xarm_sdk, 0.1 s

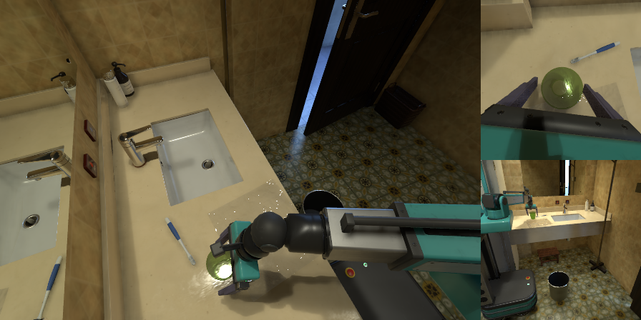R 360 648 846, 11 39 -91, 97 -26 0, 118. Camera 215 653 1523, 55 -23 -80, -38 -93 0
arm.set_servo_cartesian([359.5, 648.1, 845.6, 179.8, -24.0, 75.2])
arm.set_gripper_position(784)

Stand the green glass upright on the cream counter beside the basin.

arm.set_servo_cartesian([359.6, 651.3, 838.5, 179.8, -24.0, 75.2])
